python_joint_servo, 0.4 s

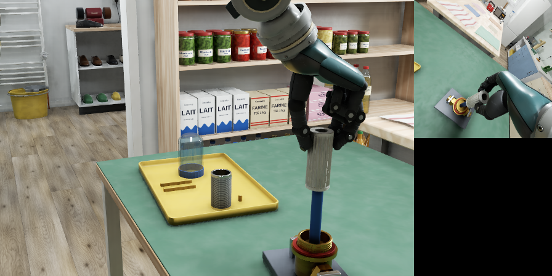R joints 18 124 -47 83 139 -37 -20, 378 -655 221, 0 1 -100, 94 -33 0, 25, tips 16 26 124, 24 65 126, 6 66 125, -10 43 56, -22 42 51. Torso joints 630. Base. Camera -122 -1050 411, 59 75 -29, 79 -62 0
arm.servo_j([0.310, 2.163, -0.812, 1.456, 2.425, -0.643, -0.341])
arm.gripper.move(0.025)
arm.move_thumb(0.016, 0.026, 0.124)
arm.move_index(0.024, 0.065, 0.126)
arm.move_middle(0.006, 0.066, 0.125)
arm.move_ring(-0.010, 0.043, 0.056)
arm.move_little(-0.022, 0.042, 0.051)
torso.move(0.630)
base.move(0.000, 0.000, 0.000)

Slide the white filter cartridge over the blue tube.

arm.servo_j([0.312, 2.155, -0.823, 1.463, 2.418, -0.627, -0.339])
arm.gripper.move(0.010)
arm.move_thumb(0.018, 0.040, 0.120)
arm.move_index(0.023, 0.056, 0.123)
arm.move_middle(0.006, 0.061, 0.123)
arm.move_little(-0.021, 0.042, 0.050)
